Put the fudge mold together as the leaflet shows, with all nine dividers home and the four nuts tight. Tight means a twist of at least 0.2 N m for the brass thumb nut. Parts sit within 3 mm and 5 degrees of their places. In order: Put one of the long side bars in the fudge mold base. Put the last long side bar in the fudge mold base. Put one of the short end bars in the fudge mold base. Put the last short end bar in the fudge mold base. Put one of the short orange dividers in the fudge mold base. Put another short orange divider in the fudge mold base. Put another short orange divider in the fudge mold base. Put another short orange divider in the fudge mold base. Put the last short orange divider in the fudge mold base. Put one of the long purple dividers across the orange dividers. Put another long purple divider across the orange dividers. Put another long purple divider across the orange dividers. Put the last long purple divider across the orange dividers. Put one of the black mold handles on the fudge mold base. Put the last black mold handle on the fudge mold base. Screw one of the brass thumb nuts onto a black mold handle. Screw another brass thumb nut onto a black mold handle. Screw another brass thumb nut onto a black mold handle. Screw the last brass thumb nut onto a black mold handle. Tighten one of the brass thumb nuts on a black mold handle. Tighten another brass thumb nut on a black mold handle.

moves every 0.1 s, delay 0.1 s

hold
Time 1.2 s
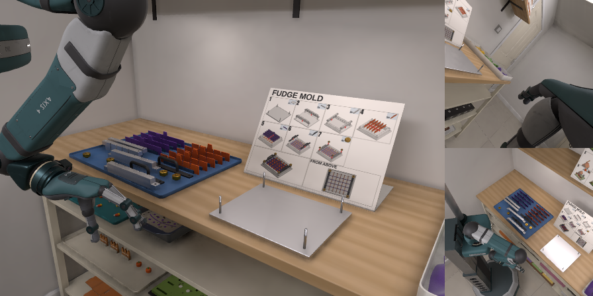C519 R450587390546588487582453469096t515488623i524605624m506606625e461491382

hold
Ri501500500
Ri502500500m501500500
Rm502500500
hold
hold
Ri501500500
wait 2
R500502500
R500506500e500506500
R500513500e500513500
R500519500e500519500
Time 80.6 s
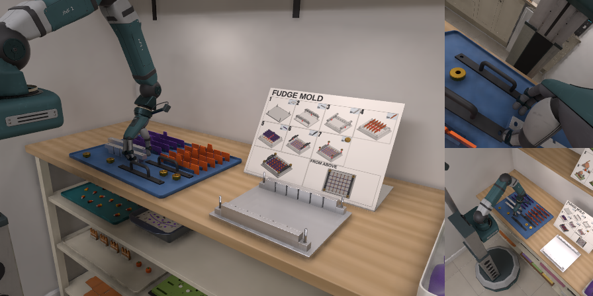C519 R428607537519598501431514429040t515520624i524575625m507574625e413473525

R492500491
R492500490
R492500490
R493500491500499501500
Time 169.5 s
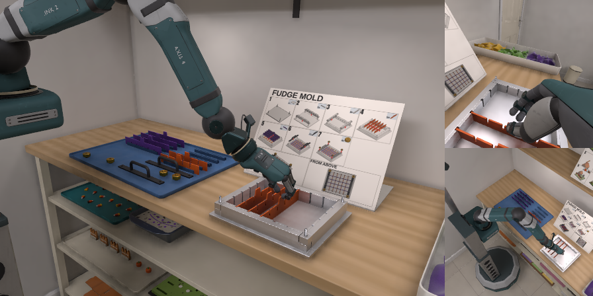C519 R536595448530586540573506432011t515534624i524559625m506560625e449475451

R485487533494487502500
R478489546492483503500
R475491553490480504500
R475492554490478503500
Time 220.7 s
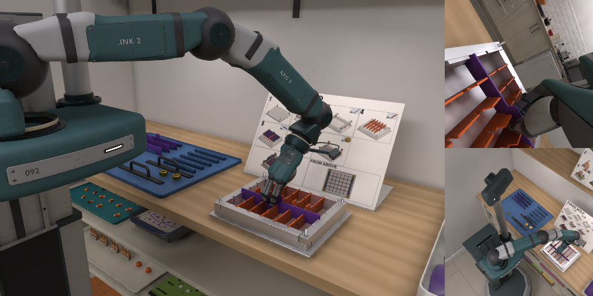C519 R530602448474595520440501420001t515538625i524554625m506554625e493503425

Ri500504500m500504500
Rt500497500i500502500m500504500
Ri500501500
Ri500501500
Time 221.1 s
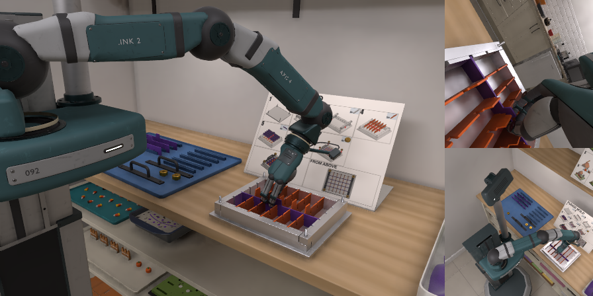C519 R530602448474595520440501420009t515535625i524558625m506558625e493503425

R500499500
R500498500
R500494500
R499488500
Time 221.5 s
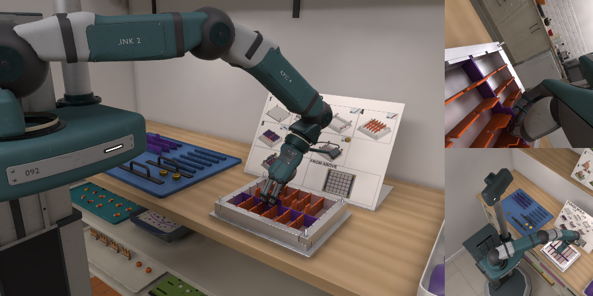C519 R530601448474595520440501420010t515534625i524559625m506559625e492502425

R499480499
R499477499
R500484499
R500494500
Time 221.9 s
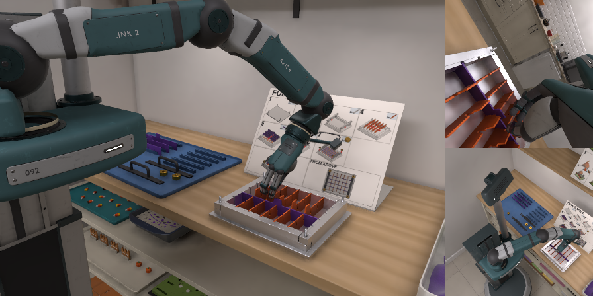C519 R530593448475595520440501420010t515534625i524559625m506559625e492495425

hold
hold
R501493500503498499500
R504486500507495498500
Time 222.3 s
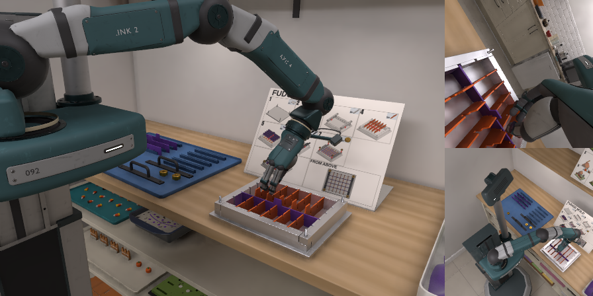C519 R530593448474594521440501420010t515534625i524559625m506559625e491494425

R508484501513489496500
R512486502517484495500
R514488503518482493500
R514490503518481492500
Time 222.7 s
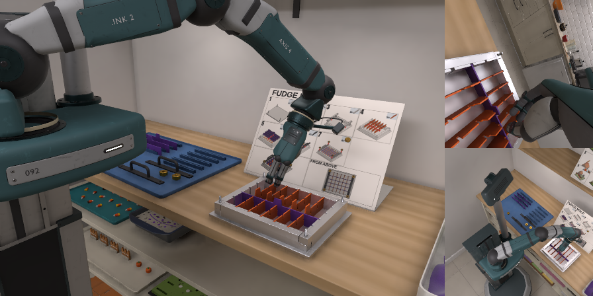C519 R534586449475590535455521413010t515534625i524559625m506559625e490483421

R514491503517480491500
R515492503516479491500
R515493504514479490500
R514493504513479489500
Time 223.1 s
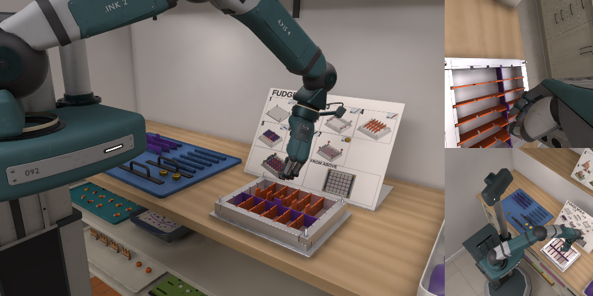C519 R540583451473584548486546412010t515534625i524559625m506559625e488475418

R514493504512478489500
R513493503510478489500
R511494503508482490500
R507495503505488493500
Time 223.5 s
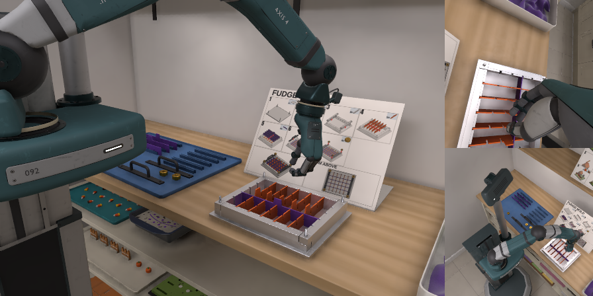C519 R546580452470580552521559422010t515534625i524559625m506559625e486469415

R504497502502494496500
hold
hold
R499500499500500500500
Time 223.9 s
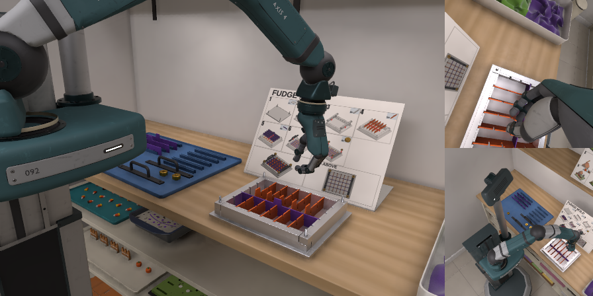C519 R548579453470580552530560426010t515534625i524559625m506559625e485469415

hold
hold
R500500500 B494500505
B484500515
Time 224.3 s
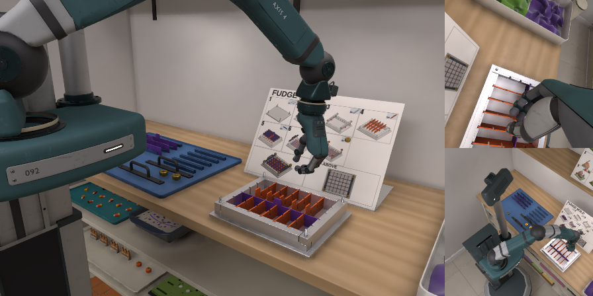C519 R547579454470580552530560426010t515534625i524559625m506559625e485468416

B471499526
R497499503 B461499535
R498499503 B451498542
B443498550
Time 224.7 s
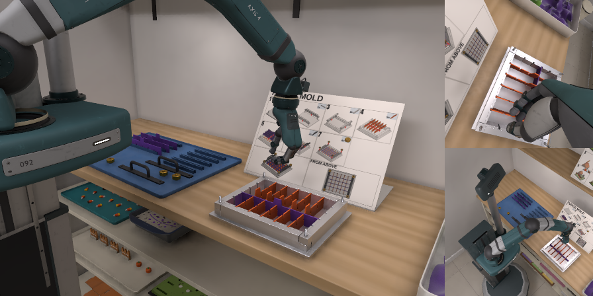C519 R528579476465580549537560429010t515534625i524559625m506559625e470469432

B437497556
R497499501 B433496559
B432496560
B433496557
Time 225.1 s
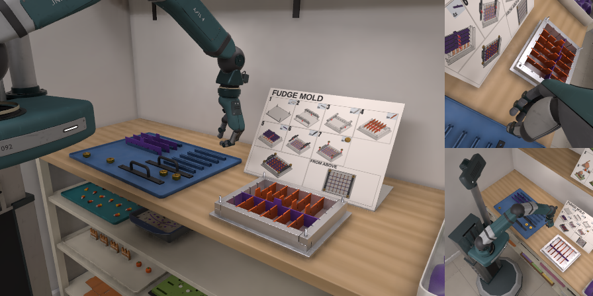C519 R489579512457580542549560437010t515534625i524559625m506559625e440468458

B436497555
B441497551
B448498545
B457498538
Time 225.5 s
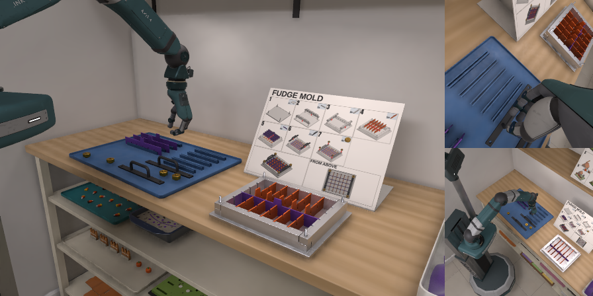C519 R450579537451580535558560445010t515534625i524559625m506559625e409468476

R502500498 B468499528
B480499518
R504500498 B492500508
B506500510
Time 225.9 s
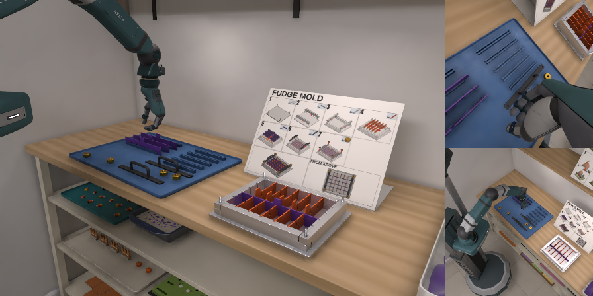C519 R434579545449580532561560448010t515534625i524559625m506559625e397468482

B521500524
R501501500 B535501543
R500501501 B546502559
B554503568
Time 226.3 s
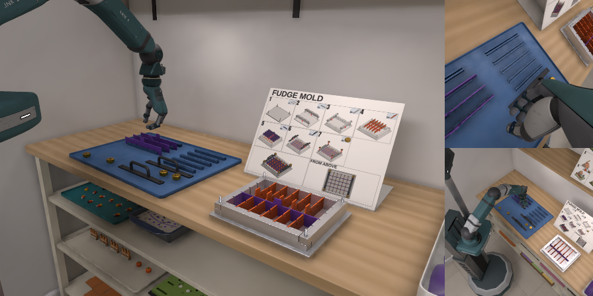C519 R434579552446580527566560455010t515534625i524559625m506559625e403469486

B559504572
R500500500 B558504571
B553503564
B544502553
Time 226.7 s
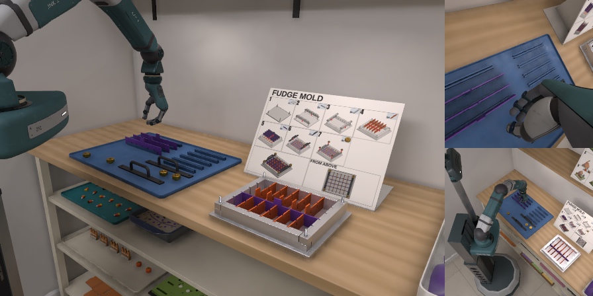C519 R431579566442580516574560469010t515534625i524559625m506559625e414468495

B533501540
R500499499 B519501523
hold
R500499499
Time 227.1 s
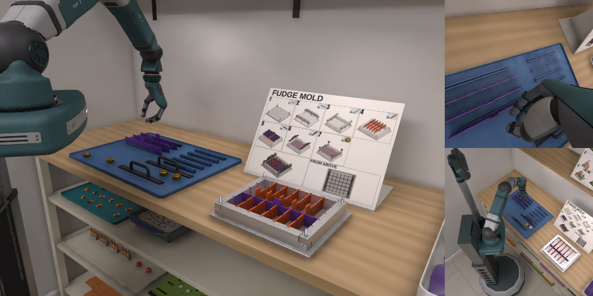C519 R429579572440580511576560475010t515534625i524559625m506559625e417468499

hold
hold
hold
hold
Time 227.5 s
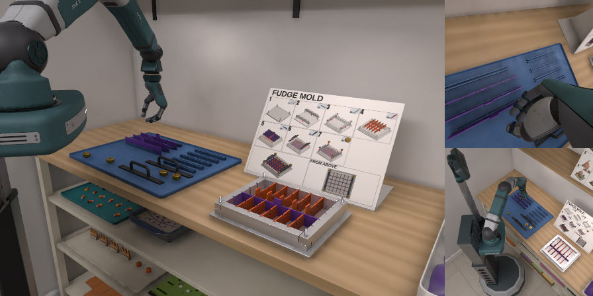C519 R429579571441580511576560474010t515534625i524559625m506559625e417468499

hold
R501498503503496499500
R502498507506491499500m500501500
R502502512510484497500
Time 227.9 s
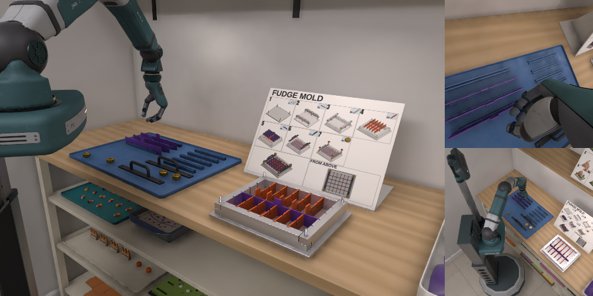C519 R429578573441580511578560482010t515534625i524559625m506559625e417468499

R502508516514479495500i500501501
R501512518515476493500
R501513518515476492500i500501500
R501513518515476491500
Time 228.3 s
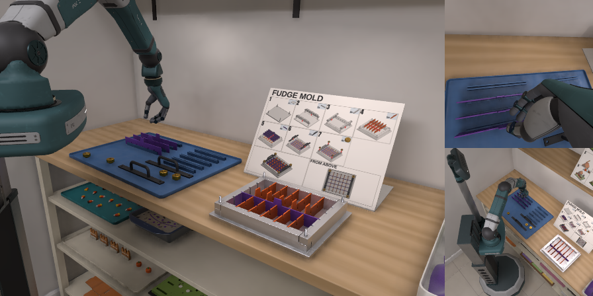C519 R430583580444583508582553520011t515534625i524560626m506560625e417469500

R501513518515477490500t500499500
R500514518514477488500
R500515518514477487500
R500515518514478486500
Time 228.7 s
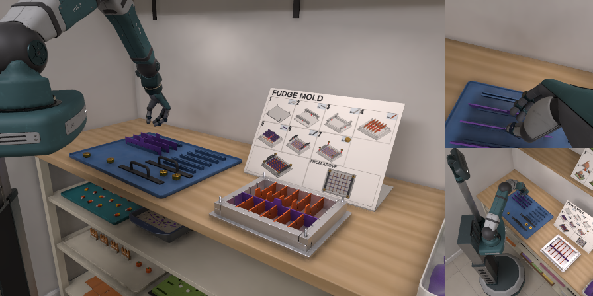C519 R431589587456589508576533556012t515533625i524560625m506560625e417473502

R499515517513480486500m500501500
R499514512510485489500
R500513507506491493500
R501507503503496497500
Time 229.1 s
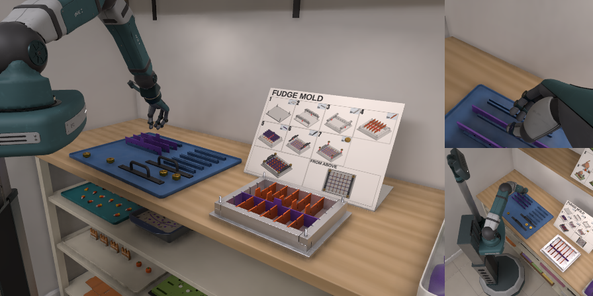C519 R431595593468594512565513575013t515533625i524560625m506561625e417478505

R500502501
hold
hold
R500507500
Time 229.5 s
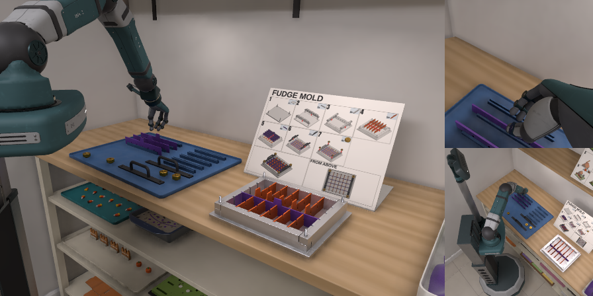C519 R431596593469594512565511576013t515533625i524560625m506561625e417479505

R500515500
R500518499
R500516499
R501515499
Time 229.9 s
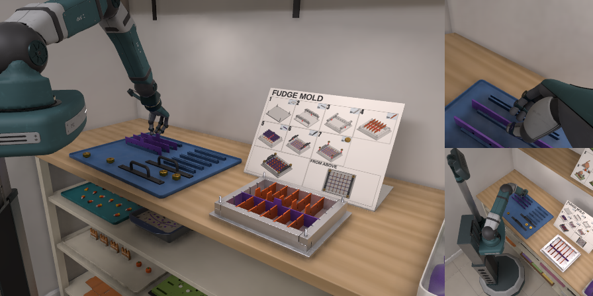C519 R431602593469594512565511575013t515533625i524560625m506561625e417484507

R501514500t501506500i500496500m500495500
R501510500
Ri500495500m500495500
Rt500505500i500495500m500495500
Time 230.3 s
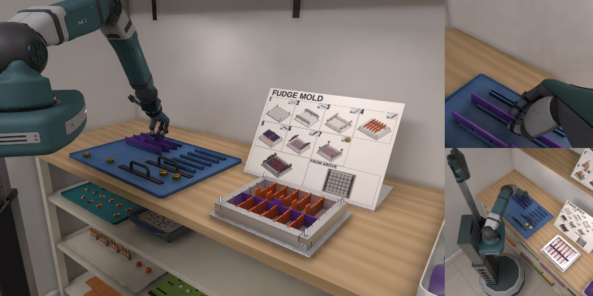C519 R431606593469594512565511575004t515538625i524557625m506557626e418487508

Rt500505500i500495500m500499500
Ri500495500
Rt500505498i499498499m500496498
Rt501510496i498496498m500494497
